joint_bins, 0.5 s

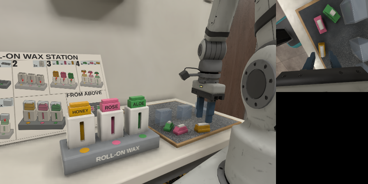R joints 41 15 141 0 25 -107, 305 -217 64, 0 0 -100, 91 -41 0, 40. Torso joints 480. Camera 27 303 261, 76 -61 -21, -62 -78 3

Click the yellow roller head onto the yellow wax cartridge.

127 135 129 128 120 129 94 128
